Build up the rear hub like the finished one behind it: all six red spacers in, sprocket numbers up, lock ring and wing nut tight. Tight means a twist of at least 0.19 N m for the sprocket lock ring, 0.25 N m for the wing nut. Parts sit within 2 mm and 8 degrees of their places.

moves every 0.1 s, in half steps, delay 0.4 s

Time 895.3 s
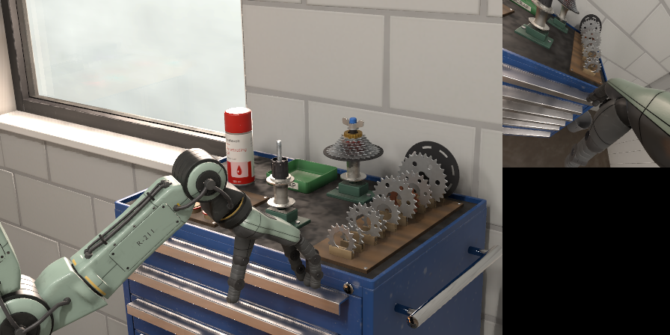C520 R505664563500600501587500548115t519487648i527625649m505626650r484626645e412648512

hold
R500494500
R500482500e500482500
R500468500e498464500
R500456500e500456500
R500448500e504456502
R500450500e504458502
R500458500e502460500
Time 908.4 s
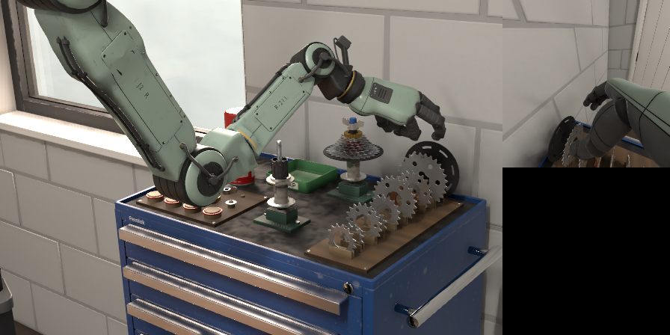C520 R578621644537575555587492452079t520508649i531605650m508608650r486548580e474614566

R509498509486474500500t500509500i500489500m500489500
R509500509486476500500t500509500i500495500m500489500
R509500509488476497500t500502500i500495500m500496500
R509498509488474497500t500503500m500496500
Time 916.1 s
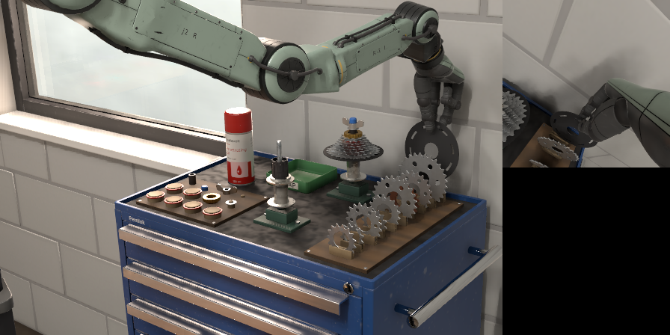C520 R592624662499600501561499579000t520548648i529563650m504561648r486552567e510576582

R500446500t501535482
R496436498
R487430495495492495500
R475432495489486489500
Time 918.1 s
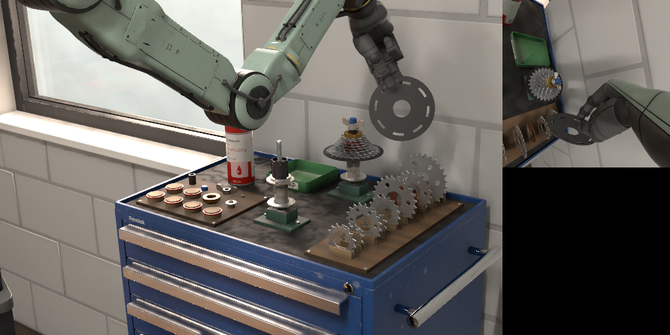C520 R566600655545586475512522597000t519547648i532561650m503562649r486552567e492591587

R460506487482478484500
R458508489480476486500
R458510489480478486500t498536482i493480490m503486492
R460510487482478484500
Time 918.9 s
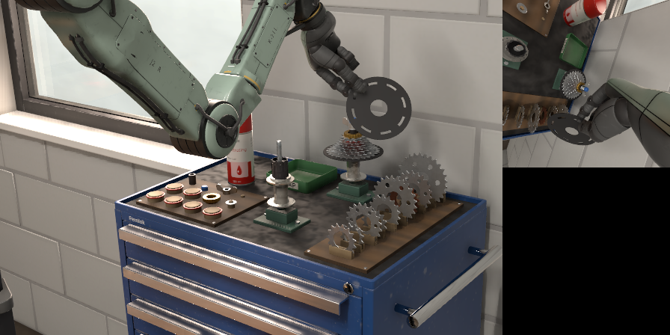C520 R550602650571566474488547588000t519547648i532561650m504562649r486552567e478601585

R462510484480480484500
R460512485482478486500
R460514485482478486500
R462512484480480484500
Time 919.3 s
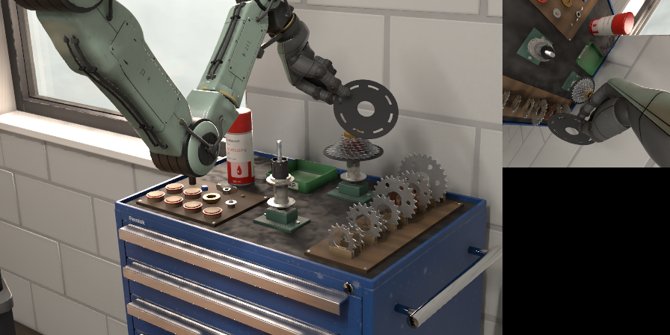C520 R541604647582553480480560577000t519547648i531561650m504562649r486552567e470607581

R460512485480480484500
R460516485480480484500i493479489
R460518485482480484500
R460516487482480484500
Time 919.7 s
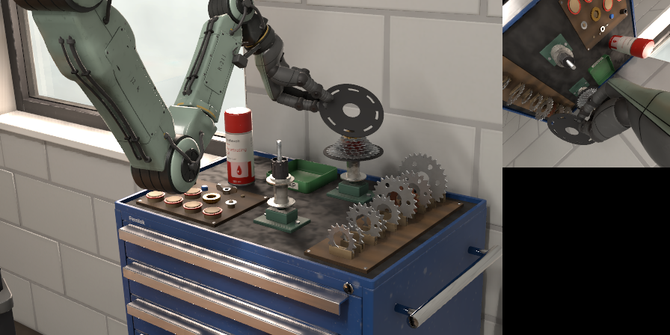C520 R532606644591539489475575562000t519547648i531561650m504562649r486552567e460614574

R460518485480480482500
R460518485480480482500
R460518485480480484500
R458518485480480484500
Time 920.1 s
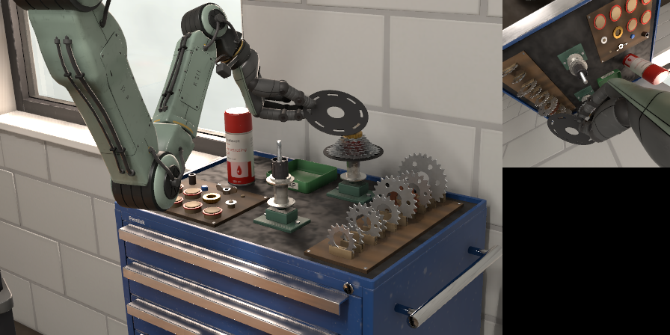C520 R524609641596528498476585548000t519547648i531561649m504562649r486552567e454618569

R458518485480480484500
R460518485482482482500
R460518485480482482500
R460518485480480484500t498535482i493478488m503485492
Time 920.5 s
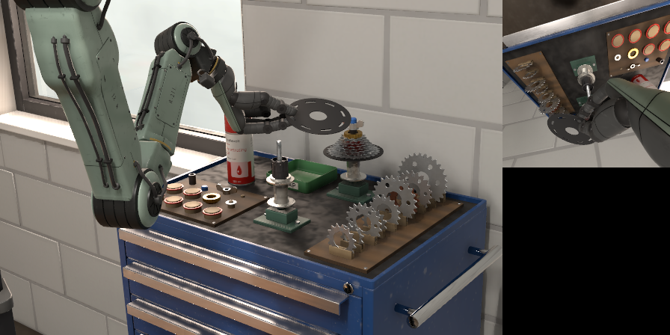C520 R515612639598516511481593530000t519547648i531560649m504562649r486552567e447622560

R466516486484482486500
R472514485486486487500m503484491
R479510488489490491500m504483490
R485506494493494493500t498536482m502485492
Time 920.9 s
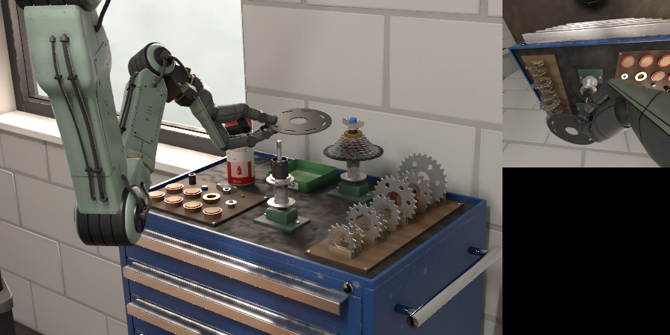C520 R505616636597506524490599513000t518547648i531560649m504562649r486552567e442625550

R494502499m498491496
R498502500498500500500
Rt502535482i495481490
R500500500500500500500t514530487i496488494m497479489
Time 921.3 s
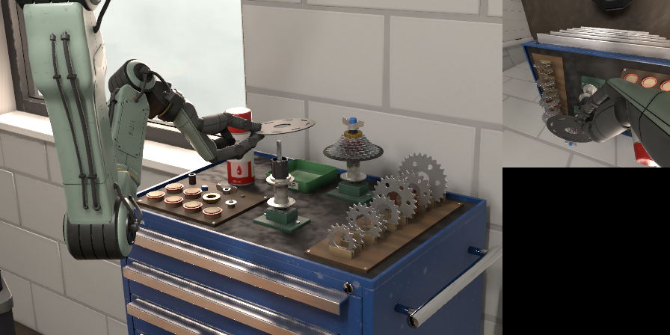C520 R498618633594501535499600500000t518547648i530559649m509563649r486552567e440627541

Rt520519493i500499500m497478488
Rt519507500i501503503m497482490
Rt517502502i502508504m495485492
Rt516499503i502507503m495486493
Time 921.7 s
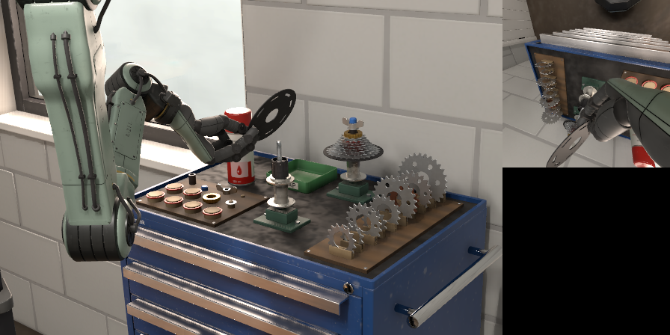C520 R498619633593500536500600499000t502561640i527547643m509568652r486552567e440627541

Rt517498504i501505502m497486494
Rt517497504i501503501m498487494
Rt517497504i500499500
Rt517497504i500498500m499489494
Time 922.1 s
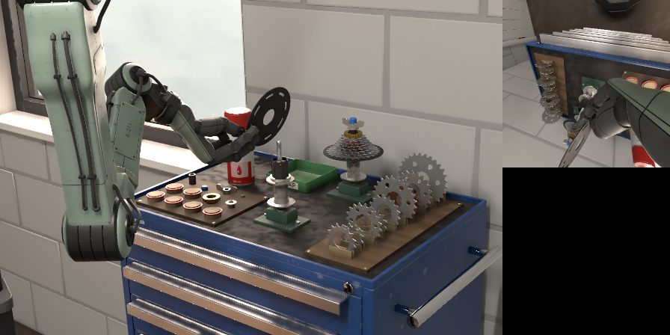C520 R498619633593500536500600499000t503565639i528549645m510568652r486552567e440627541

hold
Rt515498503m499490494
Rt515498503i499499500
Rt514498503m498491495
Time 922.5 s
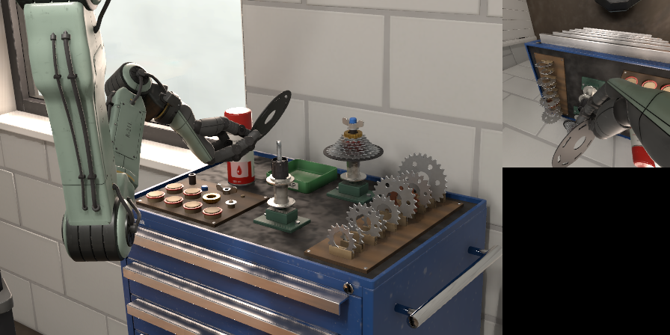C520 R498619633593500536500600499000t504561641i529555648m509567653r486552567e440627541

R502500500502500502500
R502500498505500505500
R500500498505500509500
R500498500506500513500
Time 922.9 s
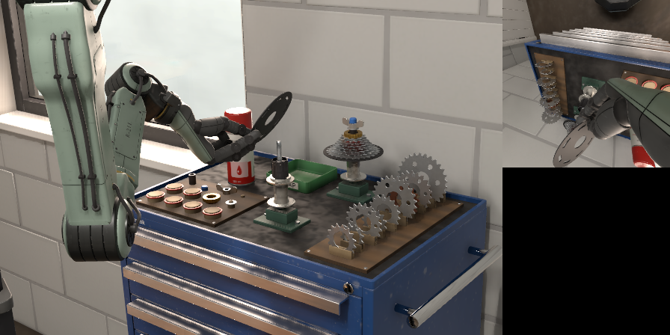C520 R498619633593500536500600499000t505560642i530555649m510567653r486552567e440627541

R502498500508500515500
R502502498510500517500
R500500498510500517500
R500498496508500517500t512499503m499492496
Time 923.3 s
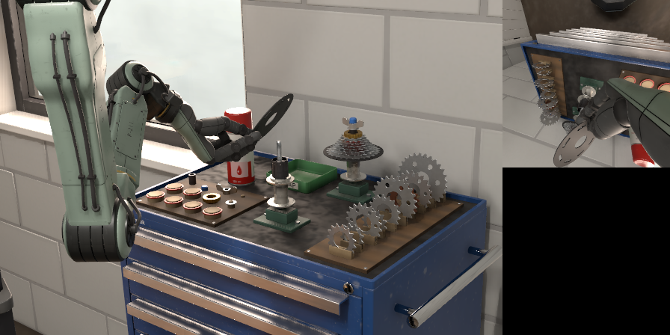C520 R498619633593503536496600502000t505559643i529556649m509568653r486552567e440627541

R500498498508498517500
R502500500510500517500
R502500498510500517500
R502500498508500517500
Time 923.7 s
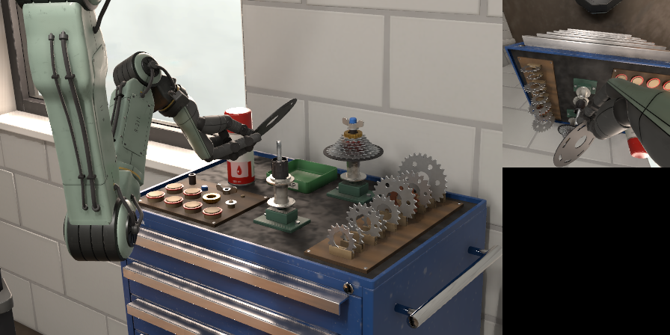C520 R498619633592513536482598510000t505559643i529556649m509568653r486552567e441627541

R502498498508500517500
R504498498510500517500t511499501i500498499m498492496
R502500498510500517500
R502500496510500517500
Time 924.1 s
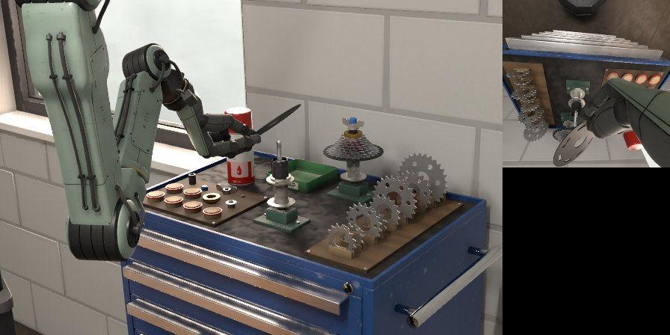C520 R498620632590523538469594517000t505559643i529556649m510568653r486552567e442627542

R502498496508500517500
R502498496508500517500
R504498498510500517500m499494497
R504500498510500517500
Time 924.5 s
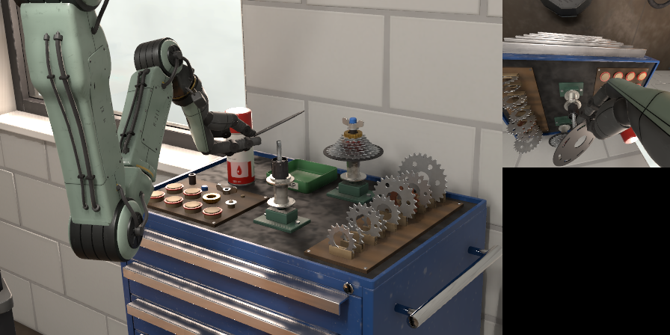C520 R498620632586530540458588523000t506558643i530556649m509568653r486552567e443627541

R504498496510500515500
R504498496510500515500
R504500498508500517500
R504500498508500517500
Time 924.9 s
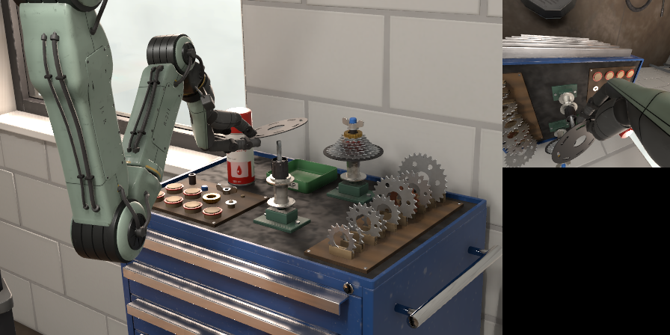C520 R498620631581540543446579530000t506557643i530557649m509568653r486552567e444627541

R504500498510500517500
R504500496510500517500
R504498496508500515500
R504498496505500511500
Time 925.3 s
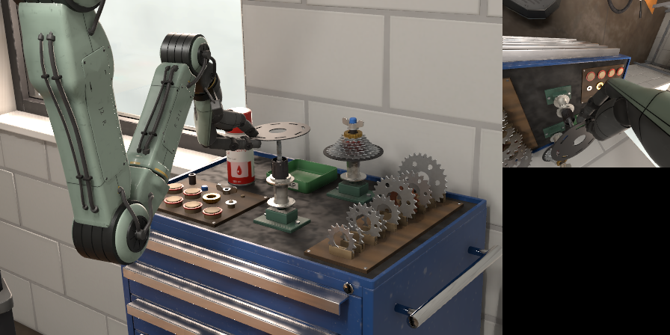C520 R499620631576547546436569535000t507556644i530557649m509568653r486552567e446627540

R502500500505500507500
R502502500505500505500
hold
R500500500
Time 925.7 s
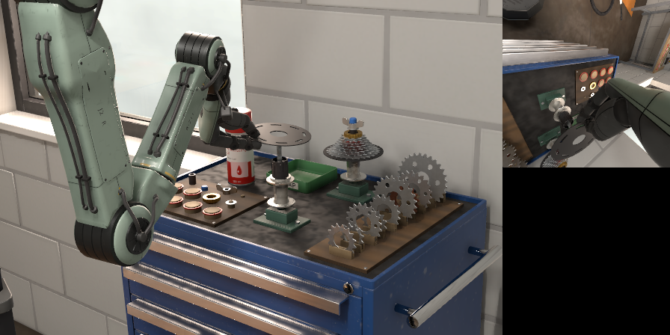C520 R499620630570552549429559539000t507556644i530557649m509568653r486552567e446627539

hold
hold
R500502500498500498500
R500506500497500494500
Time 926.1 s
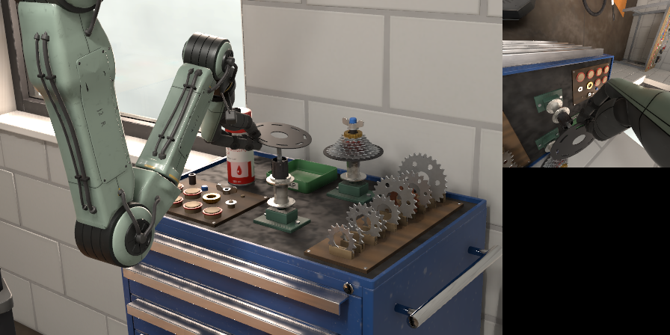C520 R499621630568553551427554541000t507556644i530557649m509568653r486552567e446627539

R498510500495500493500
R498512498495500489500
R498514498494500487500
R496516500492500487500
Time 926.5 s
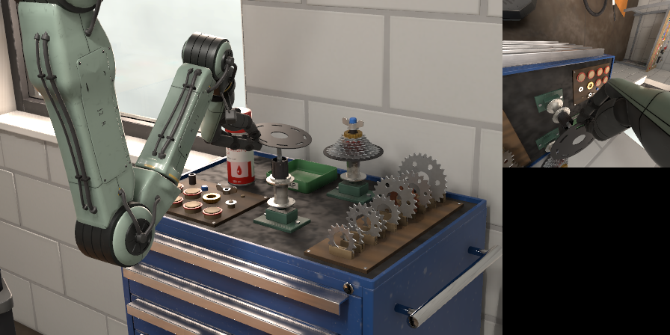C520 R499621630569553550427556540000t507556644i530557649m509568653r486552567e447627539

R498520500492500487500
R498522500495500489500
R500524498
R500524498500500498500
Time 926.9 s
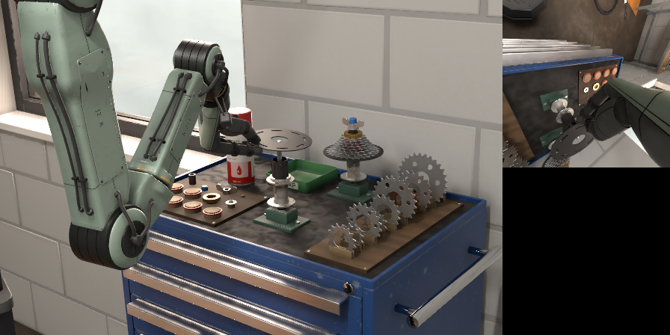C520 R499624630574549547433565537000t507556644i530557649m509568653r486552567e444627537

R500522500
R500520500
R502516500
R502510500t509502501i500498499
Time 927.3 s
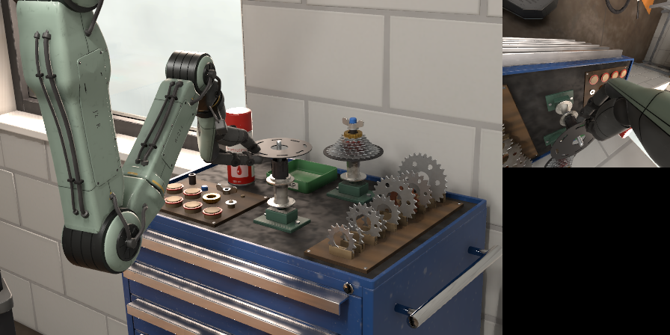C520 R499629630576546546437569535000t507556644i530557649m509568653r486552567e442628533

hold
R500502498
hold
hold
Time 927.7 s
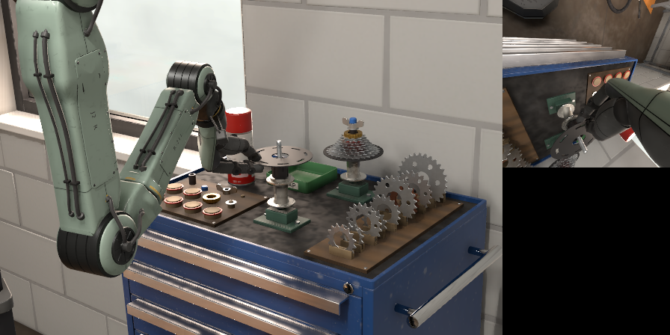C520 R499633630576546546437569535000t507556644i531557649m509568653r486552567e441628531

R498500500500500498500
R498500500500500496500
R498500500499500494500
R496502500497500494500
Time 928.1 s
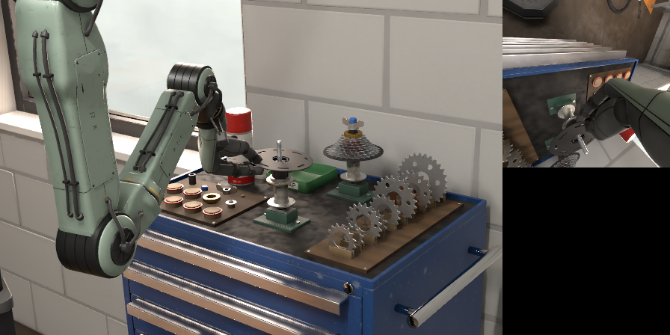C520 R499633630576546546437569535000t508555645i531558649m509568653r486552567e441628531

R496502500497500494500
R498502500499500494500
R498502500499500494500
R500502500
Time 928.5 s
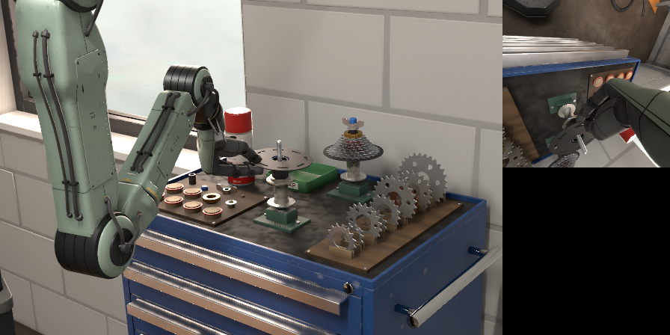C520 R499633630578543545440572534000t508555645i531558649m509568653r486552567e440628530

hold
hold
hold
R500500500500500498500
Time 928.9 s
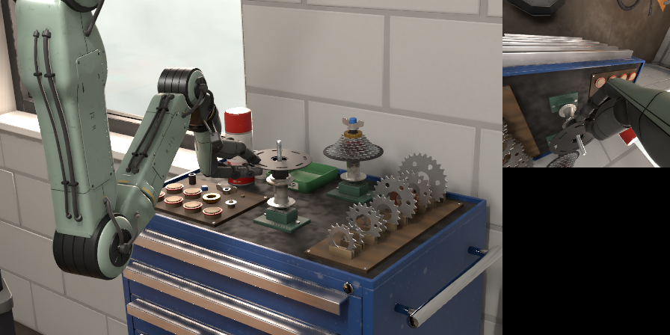C520 R499634630579541545443575534000t508555645i531558649m509568653r486552567e440628529

hold
R500500500500500498500
R500502500500500496500
R500504500499500494500
R500504500
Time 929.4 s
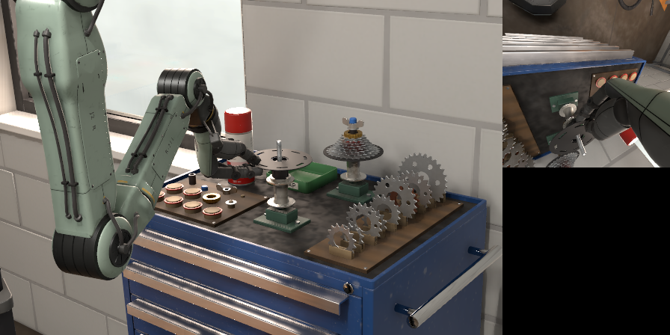C520 R499634630580540545443575534000t508555645i531558649m509568653r486552567e440628529

R500504500500500498500
R500504500
R500506500
R500506500
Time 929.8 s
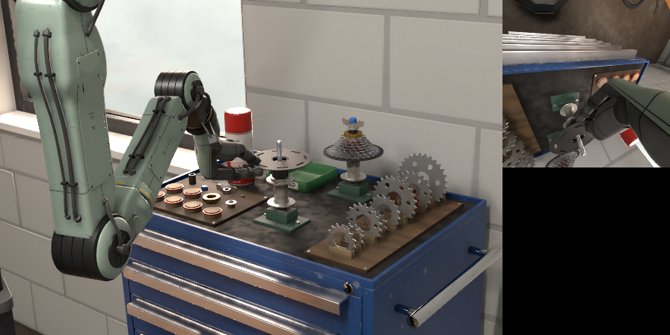C520 R499634630581538545445577533000t508555645i531558649m509568653r486552567e440628529

R500504500
R500502500
R500502498
hold
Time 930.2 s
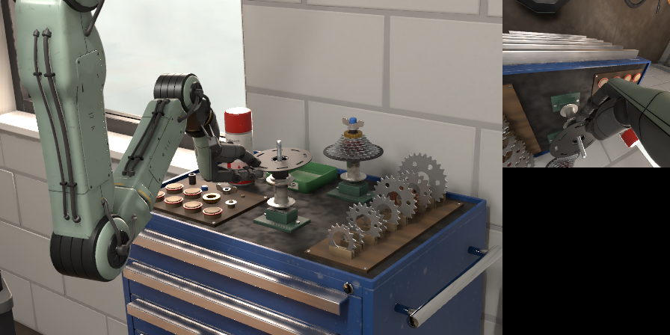C520 R499636630581538545446577533000t508555645i531558649m509568653r486552567e439628528

R502500500
hold
R500500500
hold
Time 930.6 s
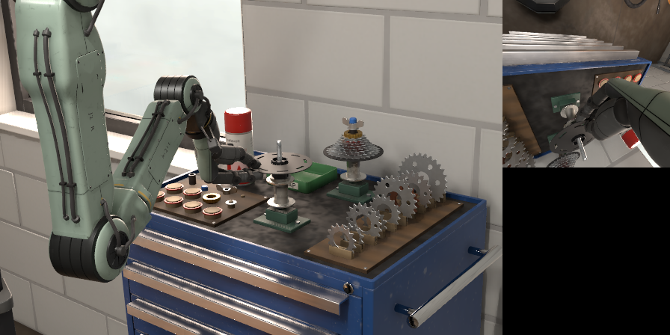C520 R499636630581538545446577533000t508555645i531558649m509568653r486552567e439628527

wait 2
R500502500
R500506500i499498500
R500508500
R500510500500500498500
R500510500
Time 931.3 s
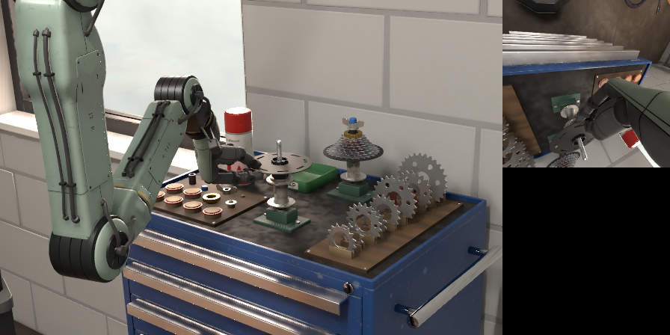C520 R499636630581538545446577533000t508555645i531558649m509568653r486552567e439628527

R500510500
R500510500i498496499
R500512500
R500512500
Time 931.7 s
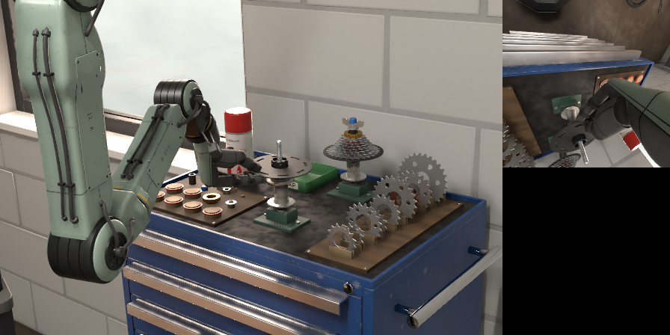C520 R499638630582537545447578533000t509554645i531559650m509568653r486552567e439628526

R500510502
R500510502500500498500
R500508500
R502506500
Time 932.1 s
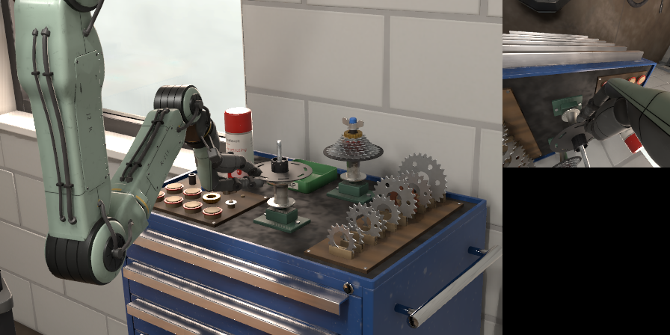C520 R499641630582537545447578533000t508554645i530557649m509568653r486552567e438628525

hold
hold
R500500500
hold
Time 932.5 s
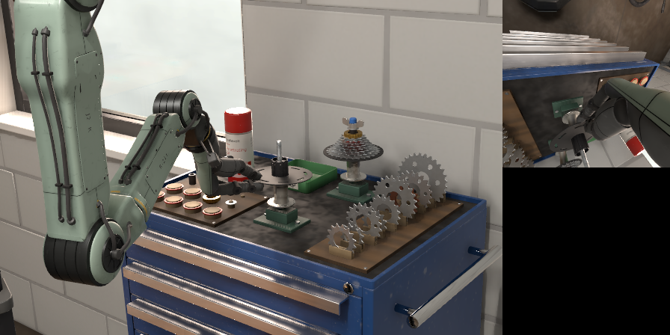C520 R499643630582536544447578533000t508553645i530557649m509568653r486552567e438628524

hold
Rt504502500i500499500m500497499
Rt500499500i500501500m500500501
Rm500501500
hold
